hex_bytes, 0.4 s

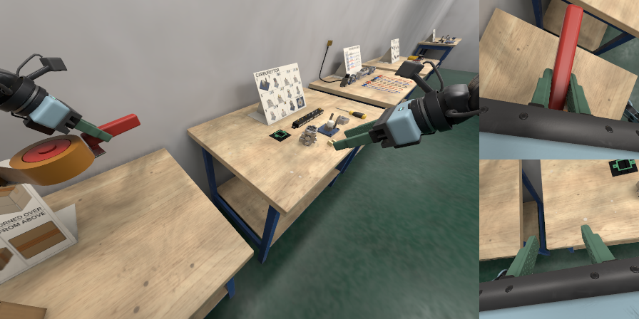R 256 218 321, -50 71 49, 71 1 71, 64. L -351 222 348, 31 85 42, 80 1 -59, 22. Base. Head 0 41. Camera 1330, 0 66 75, 100 0 0

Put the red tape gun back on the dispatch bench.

8008008008008008006C0800800800800800800FFF80D7D07CF800800
